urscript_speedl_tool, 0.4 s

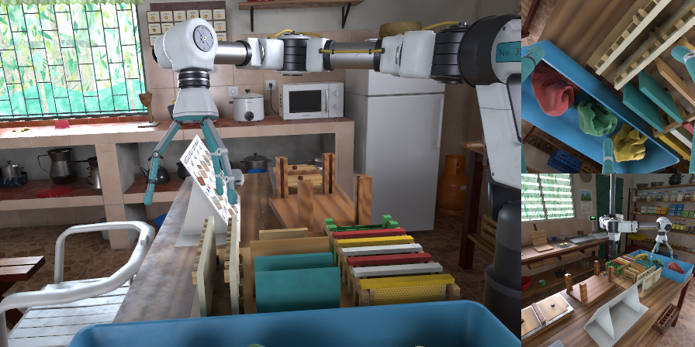R -125 231 708, 1 98 -21, 97 4 23, 175, tips 0 -96 200, 83 48 200, -83 48 200. Base. Camera 496, -1 26 97, 100 4 0

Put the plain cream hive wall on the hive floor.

speedl(in_tool([0.134, -0.002, -0.005, -0.03, 0.31, 0.29]), a=5)
rq_move(0)
set_thumb([0.000, 0.000, 0.000])
set_index([0.000, 0.000, 0.000])
set_middle([0.000, 0.000, 0.000])
set_base([0.000, 0.000, 0.000])
